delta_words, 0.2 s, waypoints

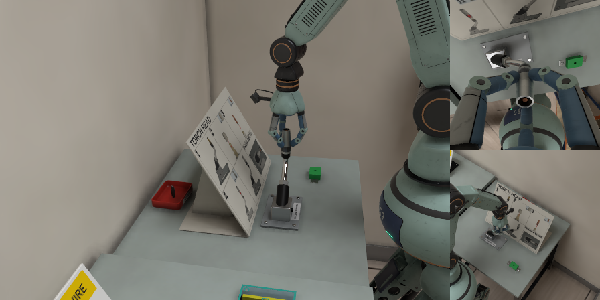R 147 527 1106, 0 100 0, 82 0 57, 19, tips 0 -18 146, 17 4 146, -12 12 146. Base. Camera 722, -2 44 90, 100 4 0

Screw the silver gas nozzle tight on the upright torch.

R up 1 near 1 tipaway 0 open 1t500498500i502501500m498501500 B500499500
